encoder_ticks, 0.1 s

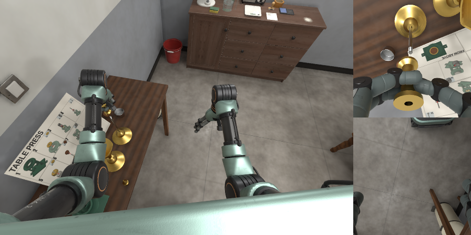R joints 13 -5 94 -5 -107 -90, 483 -208 1017, 0 0 -100, 0 100 0, 126, tips 0 -75 146, 12 74 147, -12 74 147. L joints 27 -1 83 -15 -97 -49, 598 282 1071, 20 23 -95, -70 72 3, 1, tips 0 10 130, 12 3 128, -12 -18 132. Torso joints 945. Base. Camera 124 -6 1693, 53 -5 -84, -10 -100 0
2192,1988,3121,1987,832,1019,126,0,-75,146,12,74,147,-12,74,147,2350,2033,2988,1883,944,1491,1,0,10,130,12,3,128,-12,-18,132,945,0,0,2048

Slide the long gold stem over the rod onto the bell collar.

2191,1988,3122,1987,832,1019,126,0,-75,146,12,74,147,-12,74,147,2342,2034,2984,1884,955,1494,0,0,-5,121,12,9,123,-12,2,120,945,0,0,2048
